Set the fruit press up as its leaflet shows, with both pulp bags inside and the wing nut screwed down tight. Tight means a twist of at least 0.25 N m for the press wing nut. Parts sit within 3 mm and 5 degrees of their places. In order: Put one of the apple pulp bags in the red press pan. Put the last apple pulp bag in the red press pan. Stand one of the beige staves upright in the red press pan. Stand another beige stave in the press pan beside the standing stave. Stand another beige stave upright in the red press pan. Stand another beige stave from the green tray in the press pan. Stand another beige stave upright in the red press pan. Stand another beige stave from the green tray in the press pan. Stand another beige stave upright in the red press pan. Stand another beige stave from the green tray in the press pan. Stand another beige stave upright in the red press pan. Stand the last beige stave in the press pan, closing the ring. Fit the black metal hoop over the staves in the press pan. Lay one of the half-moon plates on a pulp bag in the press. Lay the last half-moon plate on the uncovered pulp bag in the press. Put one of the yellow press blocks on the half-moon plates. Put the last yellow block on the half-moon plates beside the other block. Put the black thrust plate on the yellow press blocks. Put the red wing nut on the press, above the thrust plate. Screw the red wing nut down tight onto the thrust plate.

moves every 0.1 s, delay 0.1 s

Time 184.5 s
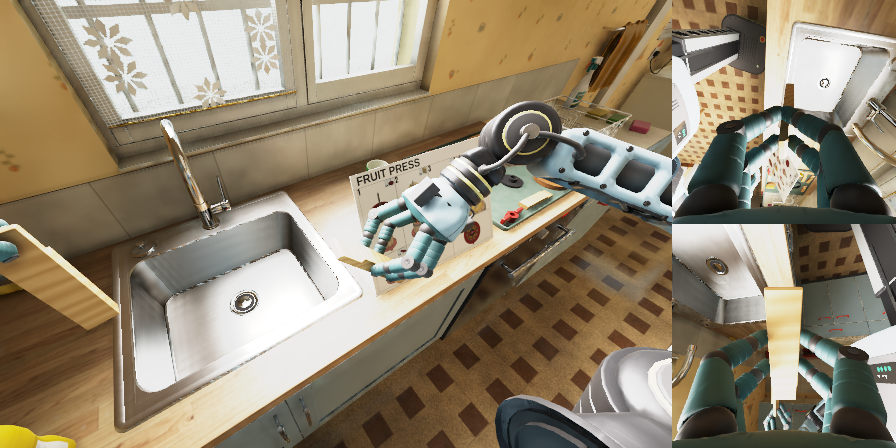C544 R515574311434571475535500406025t519480630i519521631m481521631r481479631e619551287 L428540285518598510437504578000t519502630i519493631m481490631r481510631e389515218 E479544

B488562503
B489559503
B489556503
B490553503
B490550502
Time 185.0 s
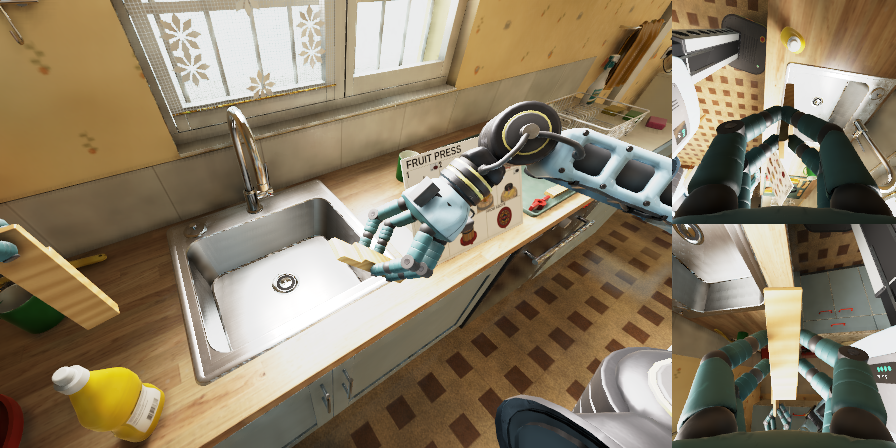C544 R515574311434571475535500406025t518479630i519521631m481521631r481480631e618551287 L428540285518598510437504578000t519502630i519493631m481490631r481510631e389515217 E479544

B491547502
B491544502
B492541502
B493537502
B494532502
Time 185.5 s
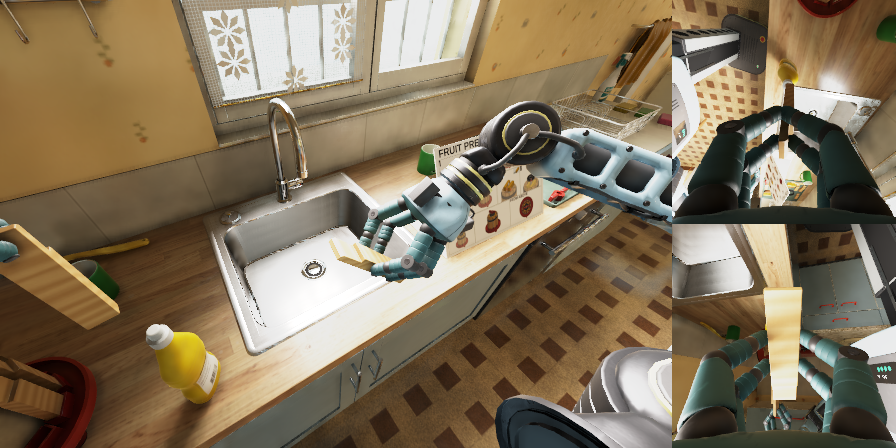C544 R515574311434571475535500406025t518479630i519521631m481521631r481480631e618551287 L428540285518598510437504578000t519502630i519493631m481490631r481510631e388515217 E479544

B494528502
B495525501
B496521501
B497517501
B498513501
